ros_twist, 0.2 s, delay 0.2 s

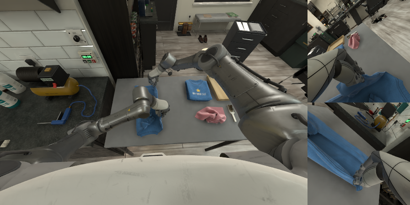R 706 -35 47, 0 -3 -100, -10 99 -3, 0, tips 17 40 136, 24 53 135, 6 52 136, -12 51 132. L 408 -69 89, 0 0 -100, -11 99 0, 0, tips 17 -40 136, 25 -55 136, 7 -54 137, -11 -51 131. Base. Camera 126 -4 681, 54 -3 -84, -5 -100 0

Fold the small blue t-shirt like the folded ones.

right_twist: {linear: {x: -0.003, y: 0.031, z: -0.010}, angular: {x: -0.12, y: -0.04, z: 0.00}}
right_gripper: {position: 0.000}
right_thumb: {thumb_x: 0.000, thumb_y: 0.000, thumb_z: 0.000}
right_index: {index_x: 0.000, index_y: 0.000, index_z: 0.000}
right_middle: {middle_x: 0.000, middle_y: 0.000, middle_z: 0.000}
right_ring: {ring_x: 0.000, ring_y: 0.000, ring_z: 0.000}
left_twist: {linear: {x: -0.008, y: 0.104, z: -0.023}, angular: {x: 0.04, y: 0.04, z: 0.15}}
left_gripper: {position: 0.000}
left_thumb: {thumb_x: 0.000, thumb_y: 0.000, thumb_z: 0.000}
left_index: {index_x: 0.000, index_y: 0.000, index_z: 0.000}
left_middle: {middle_x: 0.000, middle_y: 0.000, middle_z: 0.000}
left_ring: {ring_x: 0.000, ring_y: 0.000, ring_z: 0.000}
cmd_vel: {linear: {x: 0.000, y: 0.000}, angular: {z: 0.00}}
